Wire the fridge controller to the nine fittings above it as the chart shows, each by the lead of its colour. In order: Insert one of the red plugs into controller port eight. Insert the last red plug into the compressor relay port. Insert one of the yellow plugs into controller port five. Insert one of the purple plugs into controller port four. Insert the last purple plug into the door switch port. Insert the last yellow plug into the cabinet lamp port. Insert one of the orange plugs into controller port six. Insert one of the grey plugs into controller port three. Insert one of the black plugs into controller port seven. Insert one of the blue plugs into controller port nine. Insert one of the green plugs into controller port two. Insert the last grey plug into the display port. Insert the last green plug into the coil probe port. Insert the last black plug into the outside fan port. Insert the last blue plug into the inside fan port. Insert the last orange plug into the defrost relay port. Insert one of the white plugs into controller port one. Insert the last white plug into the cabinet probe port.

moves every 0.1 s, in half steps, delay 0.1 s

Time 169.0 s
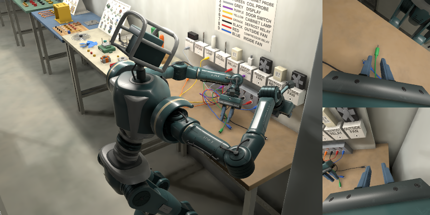C531 R623688547551571549569500428030e558676461 L572739607466578447416500554025e519689657

L481524471
L476532464500498500500
L481532469500498500494
L488526479
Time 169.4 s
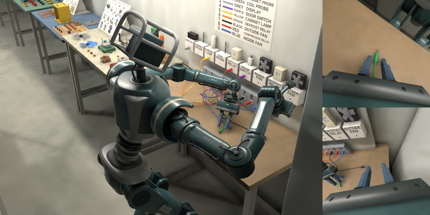C531 R623688547551571549569500428030e558676461 L568745601467578447415500553022e517693658

L493518490
L497512497
hold
L499510499501500501478
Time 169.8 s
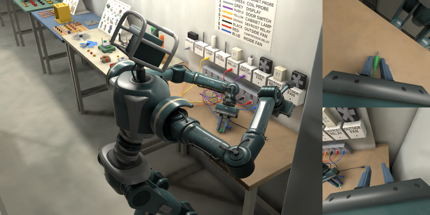C531 R623688547551571549569500428030e558676461 L567747600467578446415500553022e517694658

hold
L497510497500500500500
hold
L497508497
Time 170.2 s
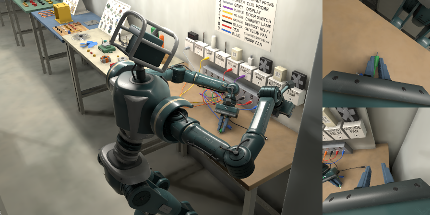C531 R623688547551571549569500428030e558676461 L568747600467578446415500553012e517694658

L497500497
L497488497
L499468499
L501454501
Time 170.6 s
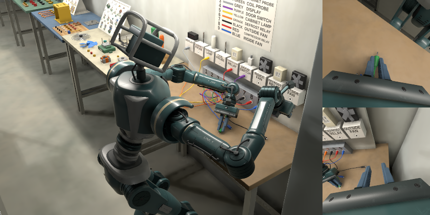C531 R623688547551571549569500428030e558676461 L567744599467578447415500553012e517693659

L501458501
L500472500
L500486500
hold
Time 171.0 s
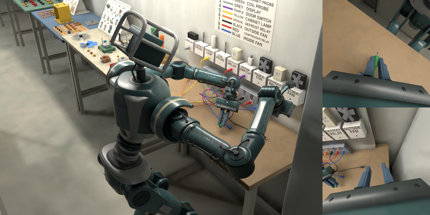C531 R623688547551571549569500428030e558676461 L567738600467578447415500553012e517690660

hold
L500500500
L500498500
L499486504500496500500
L498470510500486500500
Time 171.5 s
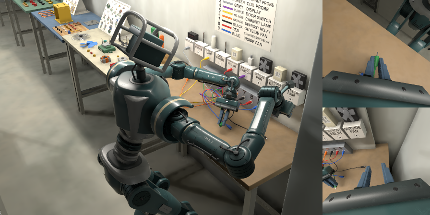C531 R623688547551571549569500428030e558676461 L567736600467578446415500552012e516689661

L495452527500468500500
L492442544500450500500
L488442562500430500500e414464598
L485450573500418500500
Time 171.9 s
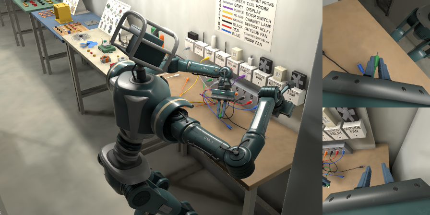C531 R623688547551571549569500428030e558676461 L566727607483578440404500527012e510685671

L483454580500412500500
L485456582500412500500
L486458586500410503500
L485462590500410503500
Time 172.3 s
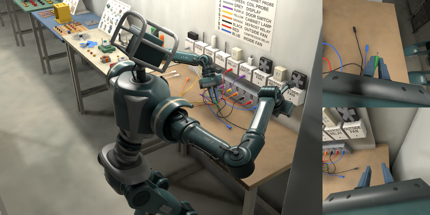C531 R623688547551571549569500428030e558676461 L563717624524579443407500462012e486677690

L483466597500410500500
L485468602500410500500e411460517
L486468603499410501500e429462508
L485468604499410501500e443466502
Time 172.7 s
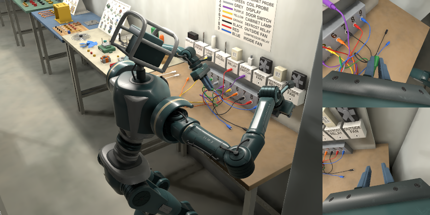C531 R623688547551571549569500428030e558676461 L560710645554578470451500413012e465669696

L485470604500412503500e463476500
L490472605501416501500e482482498
L500478603500424500500e497484497
L509482601500434500500
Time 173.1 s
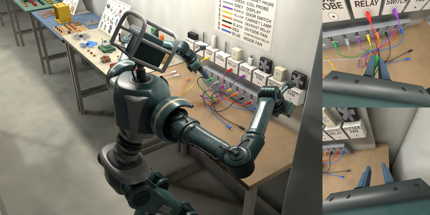C531 R623688547551571549569500428030e558676461 L558703667561579507511500401012e456663696

L517484598501444501500
L523488589501454501500
L536494577500468500500
L546500564500482500500
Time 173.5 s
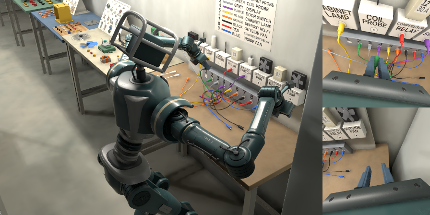C531 R623688547551571549569500428030e558676461 L562700688554579530548500412012e460661695

L546502547
L539504532
L527504519
L514504509
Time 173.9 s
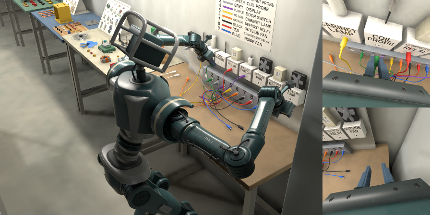C531 R623688547551571549569500428030e558676461 L571701697552579532553500415012e468661694

L506502503
Le503492497
hold
hold
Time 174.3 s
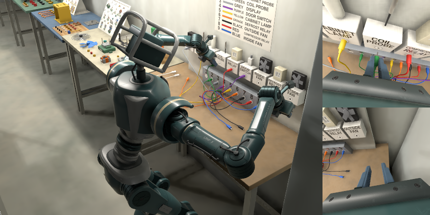C531 R623688547551571549569500428030e558676461 L572701697553579532552500415012e469661694

L506500503500498500500
L513500507
L513502507
L510502507
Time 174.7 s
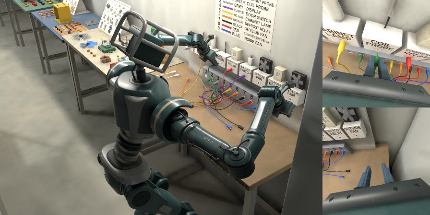C531 R623688547551571549569500428030e558676461 L574701698552579533553500415012e470661693

L508500506
L510500504
hold
hold
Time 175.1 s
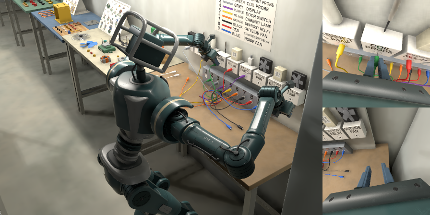C531 R623688547551571549569500428030e558676461 L576701700552579533553500415012e472661693

hold
L507500504
L514500509
L518500510
L518500510
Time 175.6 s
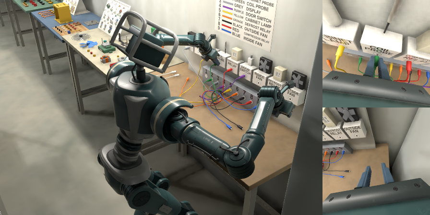C531 R623688547551571549569500428030e558676461 L577701700552579533553500415012e474661692

L515500510
hold
hold
L504500501
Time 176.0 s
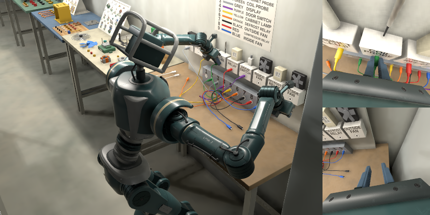C531 R623688547551570549569500428030e558676461 L578701701551579533553500415012e475661692

L499500499
hold
L499500499
hold
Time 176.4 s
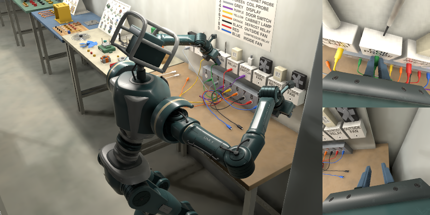C531 R623688547551571549569500428030e558676461 L578701701552579533553500415012e474661692

L499500499500500500500
hold
R499500501 L499500499500500500514
R491500514 L499500499500500500513
R480500534 L497498497
R462502562 L494494497
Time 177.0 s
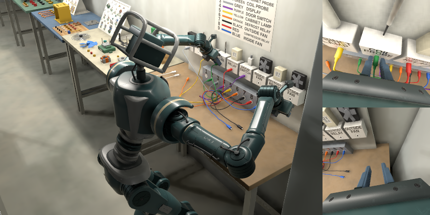C531 R622688549551571549569500428030e558676461 L578701701552578533553500415025e474661692

R447504586 L487486493
R441504597 L472476483
R442502595 L454470473
R455502572e542484551 L435472460499506501500
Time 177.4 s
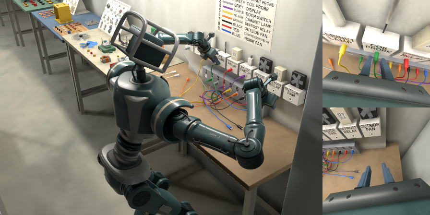C531 R609689570551571549569500428030e570674473 L572697697553578533553500415025e469660693

R471500545 L426480452499514501500
R486500520 L427488451500530500500
R496500507 L440496458500542500500
L461500471500542500500e442510504
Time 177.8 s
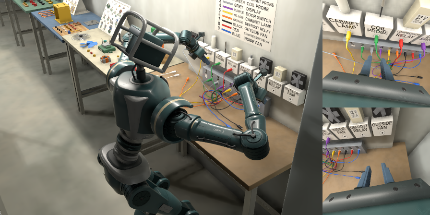C531 R605689576551571549569500428030e574672478 L558694688557578525540500408025e457660696

L478500483500532500500e462506501
L490500490499518501500
hold
hold
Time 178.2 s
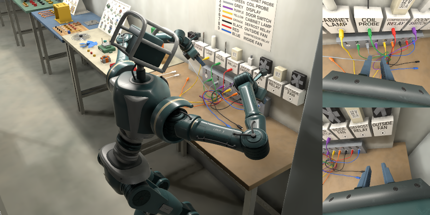C531 R606689576551571549569500428030e574672478 L554694685560579513521500402025e448662696

hold
B499497500
B498491500
B496484500
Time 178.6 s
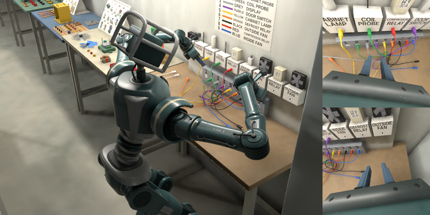C531 R606689576551571549569500428030e574672477 L554694684560579513521500402025e448662696

B494479500
B492474500
B492470500
B491467500
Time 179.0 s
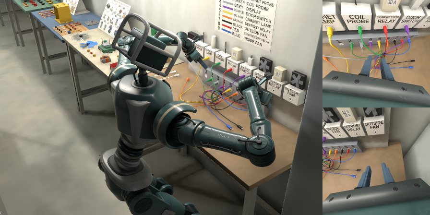C531 R608689566551571549569500428030e576672469 L557694675560579513521500402025e451662687

L500500500 B491465500
B490465500
B491465500
B491467501
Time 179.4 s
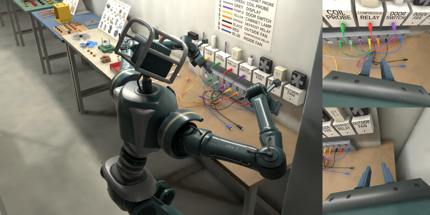C531 R613689549551571549569500428030e582672450 L561694658560579513521500402025e456663669

B492471501
B493475500
B495479500
B496485500
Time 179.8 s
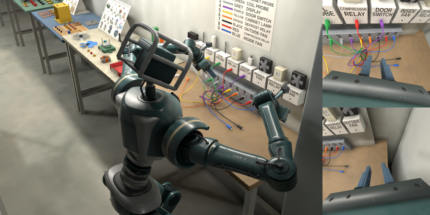C531 R617689538551571549569500428030e585672439 L565693647560579513521500402025e459663658

B497492500
hold
hold
hold
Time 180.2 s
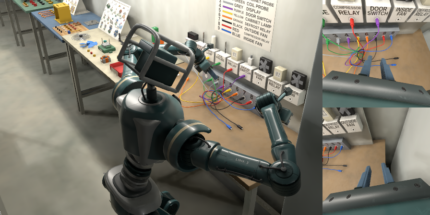C531 R617689536551571549569500428030e586672437 L565694645560579513521500402025e460662656

hold
hold
L489502489500510497500
L481506471501520496500
L482514445501538493500
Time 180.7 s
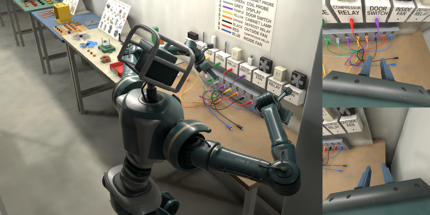C531 R617689536551571549569500428030e586672437 L564694644561578511518500402025e458663656

L497524419499554490500
L522534403499564487500
L548542394497568486500
L563554410496570487500
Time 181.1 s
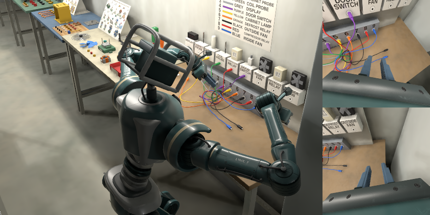C531 R617689536551571549569500428030e586672437 L564699628566574488483500402025e455668656

L567568437494570489500
L563580475493564490500
L557588504492560491500
L549594516493554493500
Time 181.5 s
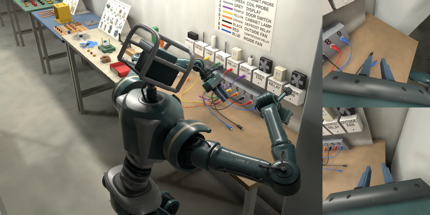C531 R617689536551571549569500428030e586672437 L577712614557567453437500422025e472676657

L545600515493546493500
L534594506497532494500e568554473
L520578497499516496500e541538479
L509552497
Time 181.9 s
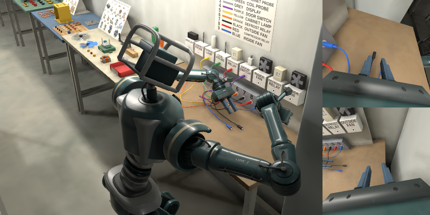C531 R617689536551571549569500428030e586672437 L587732617541562433415499448025e489691652

L503530500
L503512500
hold
hold
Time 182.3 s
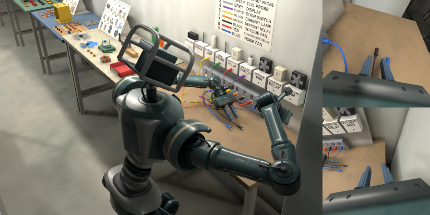C531 R617689536551571549569500428030e586672437 L588740616540561432414500449025e491694650

L499500499
L504504490
L513510479500502500497
L523518464500502500507
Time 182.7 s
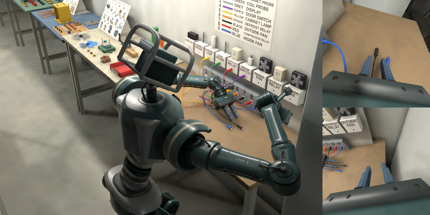C531 R617689536551571549569500428030e586672437 L588740615540561432414500449025e491695650

L527526456
L520528463
L513526476
L507518487
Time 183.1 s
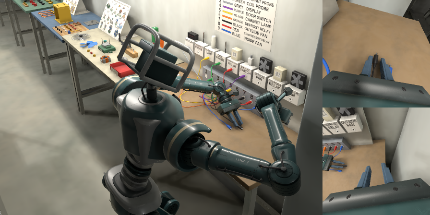C531 R617689536551571549569500428030e586672437 L593746607540561432413500450022e498698646

L503514494501500501500
hold
L503514494501500501477
hold
